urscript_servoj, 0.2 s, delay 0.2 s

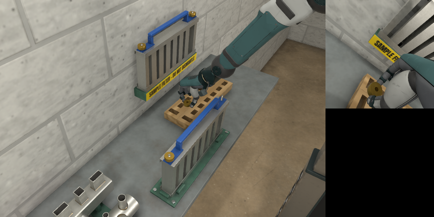R joints 98 45 104 -6 0, -12 -592 155, 0 0 -100, -15 -99 0, 12, tips 15 28 124, 15 65 125, 6 44 63. Torso joints 803. Base. Camera 695 -213 844, -61 -42 -67, -58 82 0
servoj([1.7173, 0.7915, 1.8126, -0.1112, 0.0021])
rq_move(223)
set_thumb([0.015, 0.028, 0.124])
set_index([0.015, 0.065, 0.125])
set_middle([0.006, 0.044, 0.063])
set_torso([0.803])
set_base([0.000, 0.000, 0.0000])

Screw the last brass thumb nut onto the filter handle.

servoj([1.8066, 0.5517, 2.0534, -0.1057, 0.0009])
rq_move(255)
set_thumb([0.016, 0.038, 0.121])
set_index([0.017, 0.055, 0.122])
